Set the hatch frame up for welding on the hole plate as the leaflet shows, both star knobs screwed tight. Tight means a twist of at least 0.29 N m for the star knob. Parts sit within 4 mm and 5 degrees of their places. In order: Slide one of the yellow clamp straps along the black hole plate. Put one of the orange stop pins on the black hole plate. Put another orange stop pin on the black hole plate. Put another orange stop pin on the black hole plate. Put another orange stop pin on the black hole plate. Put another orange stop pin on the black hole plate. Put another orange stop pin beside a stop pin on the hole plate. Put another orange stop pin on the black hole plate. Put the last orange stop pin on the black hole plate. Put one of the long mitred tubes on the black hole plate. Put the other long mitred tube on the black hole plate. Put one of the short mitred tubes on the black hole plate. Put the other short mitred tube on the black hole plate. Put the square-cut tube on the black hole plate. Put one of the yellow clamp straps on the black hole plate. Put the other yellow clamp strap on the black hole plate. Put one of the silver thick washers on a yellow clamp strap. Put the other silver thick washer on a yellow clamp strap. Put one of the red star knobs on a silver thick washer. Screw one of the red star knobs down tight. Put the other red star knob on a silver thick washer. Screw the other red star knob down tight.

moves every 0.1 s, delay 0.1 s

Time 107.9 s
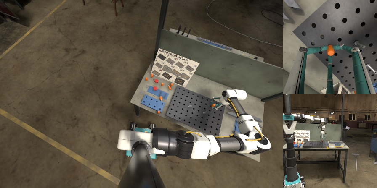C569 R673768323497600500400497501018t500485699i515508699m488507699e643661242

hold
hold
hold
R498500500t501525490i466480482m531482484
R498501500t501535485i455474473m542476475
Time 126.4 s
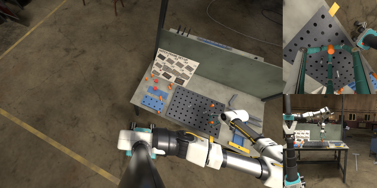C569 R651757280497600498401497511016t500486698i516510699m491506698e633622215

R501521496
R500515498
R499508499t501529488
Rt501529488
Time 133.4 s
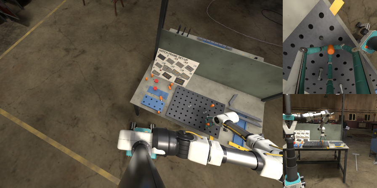C569 R651773279499600496401499511016t500486698i516509699m490506698e638631221

R499499500t502529488
R500498499t502529488
Rt502529488
R500499499t502529488
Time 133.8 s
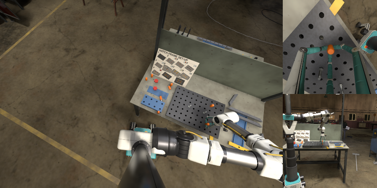C569 R651773279498600496401499511016t500486698i516509699m490506698e638631221

R499500500t502529488
R499501500t502529489m530486486
Rt502529489i458470473
R499502499t502529489
R500501499t502529488
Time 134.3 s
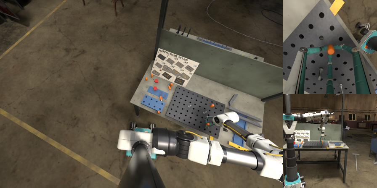C569 R651773279498600496401499511016t500486698i516510699m490506698e638631222

R500500499t502529488
R499499498t502529489
R499500497t502529489
R498499497t502529489m530486486
R497498497t502529489
R497499498t502529489
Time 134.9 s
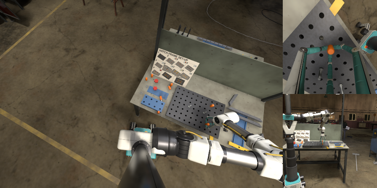C569 R651773279498600496401499511016t500486698i516510699m490506698e638630221

R497498498t502529488
Rt502529488m530487486
R497499498t502529489
R497500498t502529489
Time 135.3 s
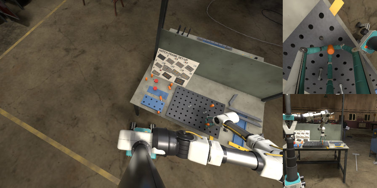C569 R651773279499600496401499511016t500486698i516509699m490506698e637630221

R497502498t502529489
R497503498499500500500t502529488
Rt502529488
R496502498t502529488
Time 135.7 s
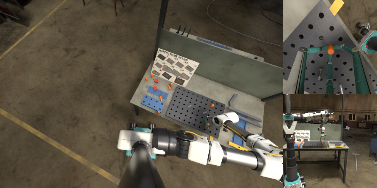C569 R651773279499600495401499511016t500486698i515509699m490506698e638630221

R495501499t502529488
R496500500t502529489
Rt502529489
R496499500t502529489
